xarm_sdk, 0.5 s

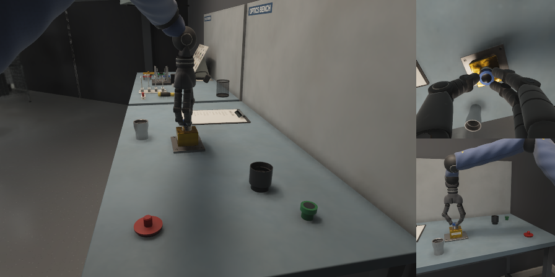R 685 -626 951, 0 0 -100, -100 -3 0, 22, tips 0 -24 176, 15 22 178, -15 20 178. Base. Camera -209 -893 1244, 91 19 -37, 21 -98 1
arm.set_servo_cartesian([685.3, -626.4, 951.2, -179.8, -0.1, -88.1])
arm.set_gripper_position(122)
arm.move_thumb(0.0, -23.5, 175.9)
arm.move_index(15.2, 22.0, 177.9)
arm.move_middle(-15.2, 19.7, 177.5)
base.move(0.0, 0.0, 0.0)

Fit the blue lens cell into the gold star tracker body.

arm.set_servo_cartesian([686.0, -626.1, 948.0, -179.6, -0.1, -88.1])
arm.set_gripper_position(38)
arm.move_thumb(0.0, -11.0, 171.1)
arm.move_index(15.2, 10.9, 174.2)
arm.move_middle(-15.2, 10.8, 174.5)
base.move(0.1, 0.3, 0.0)
